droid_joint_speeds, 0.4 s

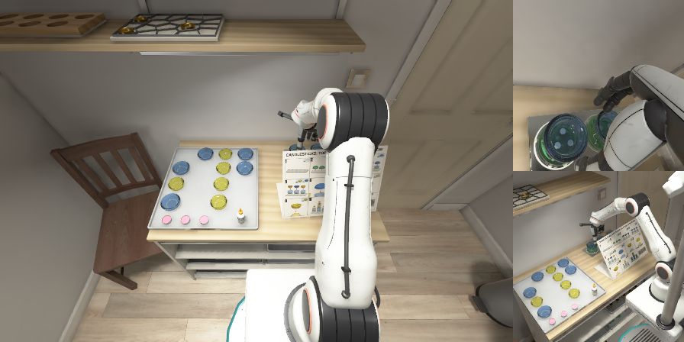R joints 2 40 89 -57 32 66, 784 -92 117, 1 0 -100, 79 -61 1, 96, tips 21 8 177, 34 125 178, 9 125 178, -14 57 94, -30 55 85. Torso joints 586. Base. Head 0 50. Camera 19 156 828, 64 0 -77, 0 -100 0

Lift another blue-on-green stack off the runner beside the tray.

[-0.12, 0.06, -0.01, -0.14, 0.07, 0.23, 0.29, 0.000, 0.000, 0.000, 0.000, 0.000, 0.000, 0.000, 0.000, 0.000, 0.000, 0.000, 0.000, 0.000, 0.000, 0.000, 0.000, 0.000, 0.000, 0.000, 0.00, 0.00]
